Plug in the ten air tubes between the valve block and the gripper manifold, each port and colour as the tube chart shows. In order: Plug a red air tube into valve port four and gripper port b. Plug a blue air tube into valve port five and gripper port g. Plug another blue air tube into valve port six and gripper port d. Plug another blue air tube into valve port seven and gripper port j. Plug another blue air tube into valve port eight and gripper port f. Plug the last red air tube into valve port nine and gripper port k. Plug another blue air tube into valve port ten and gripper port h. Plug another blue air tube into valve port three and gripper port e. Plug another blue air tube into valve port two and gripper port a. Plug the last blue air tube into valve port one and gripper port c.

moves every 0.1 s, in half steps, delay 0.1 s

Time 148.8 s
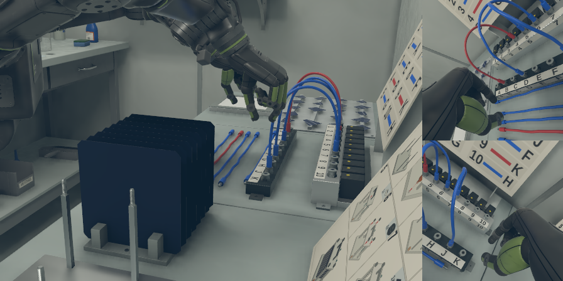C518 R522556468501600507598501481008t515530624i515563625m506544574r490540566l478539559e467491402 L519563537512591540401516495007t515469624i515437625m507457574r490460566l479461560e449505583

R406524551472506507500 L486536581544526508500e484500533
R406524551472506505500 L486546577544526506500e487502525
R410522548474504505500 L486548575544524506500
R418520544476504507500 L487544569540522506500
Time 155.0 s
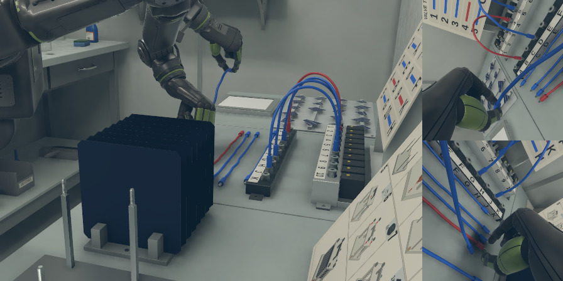C518 R493578490493596472596499473008t515530624i515563625m506544574r490540566l478539559e481493445 L513549559516583553404500529000t515463624i516441626m507455563r490457556l478458551e434496601

hold
R498498498 L498498498
hold
hold
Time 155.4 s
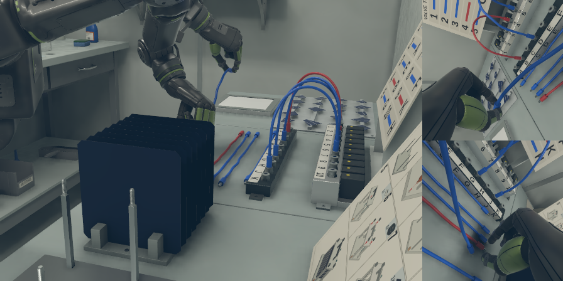C518 R493578490493596472596499473008t515530624i515563625m506544574r490540566l478539559e481493445 L513549559516583553404500529000t515463624i516441626m507455563r490457556l478458551e434496601

hold
hold
hold
hold
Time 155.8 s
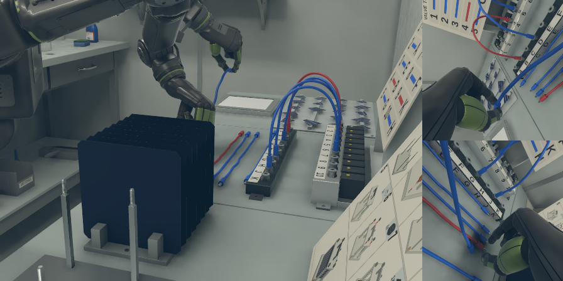C518 R493578490493596472596499473008t515530624i515563625m506544574r490540566l478539559e481493445 L513549559516583553404500529000t515463624i516441626m507455563r490457556l478458551e434496601

R500518498502502500500
R500538498504504500500
R500552498504504498500 L500498498
R500552498504502498500e509532514
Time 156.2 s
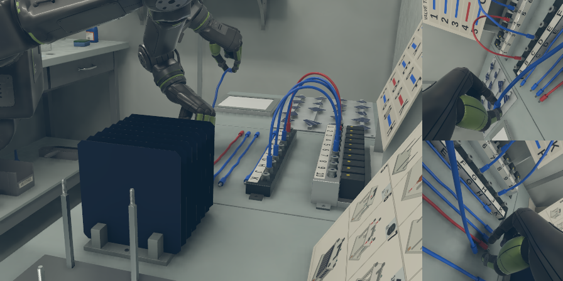C518 R493583490492596473596500471008t515530624i515563625m506544574r490540566l478539559e483498446 L513549559516583553404500529000t515463624i516441626m507455563r490457556l478458551e434496601

R500538498
R498518500
R498506500
hold
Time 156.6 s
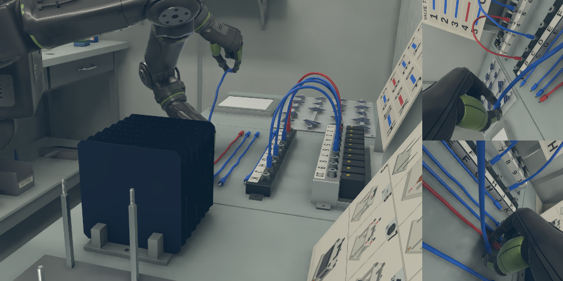C518 R493591490493596474595499470008t515530624i515563625m506544574r490540566l478539559e483501448 L513549559516583553404500529000t515463624i516441626m507455563r490457556l478458551e435496601

hold
hold
hold
hold
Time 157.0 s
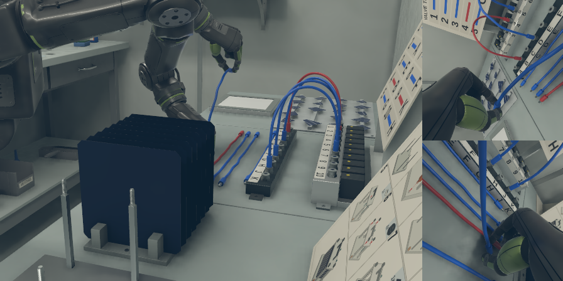C518 R494591490493596475595499470008t515530624i515563625m506544574r490540566l478539559e483501448 L513549559516583553404500529000t515463624i516441626m507455563r490457556l478458551e435496601

R498498498t500505500i501495500
R498500498
R498500498t500505500i500495500
Rt500505500i500495500
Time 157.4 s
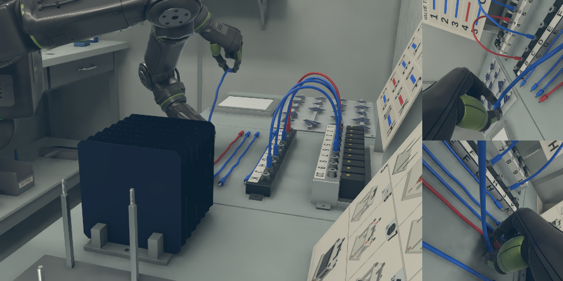C518 R493591489493596475595499470002t515534625i516559626m506544574r490540566l478539559e483501448 L513549559516583553404500529000t515463624i516441626m507455563r490457556l478458551e435496601

Rt500503499i500496499
Rt501509497i502490496m500499498r500501498l501501498
Rt502516494i503484493m501500497r500500497
Rt502517493r500500497l501500497
